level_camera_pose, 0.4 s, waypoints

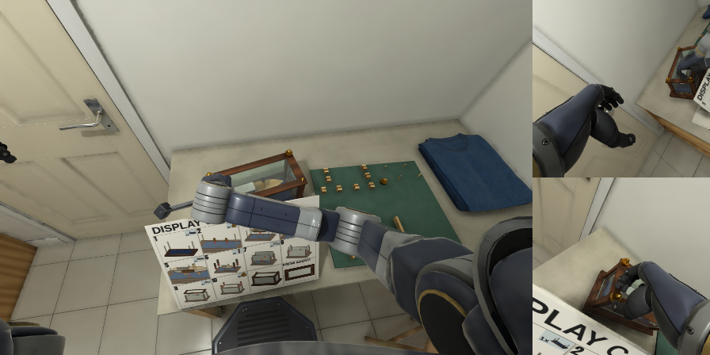R -140 590 304, 1 100 0, -26 0 97, 24, tips 15 27 124, 24 67 125, 7 67 126, -10 40 65, -21 38 58. L -456 318 209, 8 98 19, -36 21 -91, 66, tips 15 -6 125, 21 -87 125, 4 -87 125, -12 -88 122, -27 -89 109. Base. Head -9 56. Camera 1577, 0 83 55, 100 0 0
R465647326501600500474500597024t500500500i500500500m500500500r500500500l500500500 L386579302508598519464521409066t500500500i500500500m500500500r500500500l500500500 B500500500 E500500

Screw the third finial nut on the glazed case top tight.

R465647326500600500410500544024r500500501l500501501 Ll500499500
